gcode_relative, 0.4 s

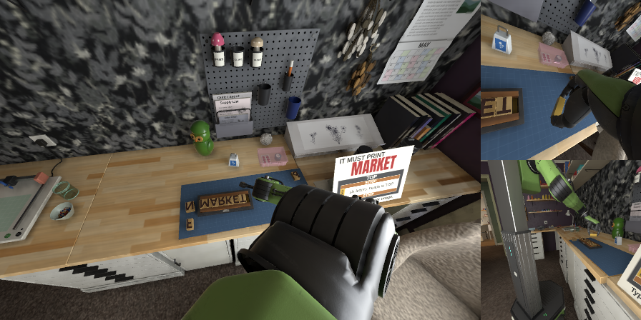R 284 -433 895, -1 2 -100, 21 -98 -2, 27, tips 15 18 124, 15 75 125, 6 45 63, -10 42 56. Base. Head -48 50. Camera 102 -58 1612, 43 -48 -77, -74 -67 0

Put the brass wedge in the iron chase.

G91 G1 X23.0 Y3.0 Z-18.1 A1.0 B0.0 C10.4 S11.6
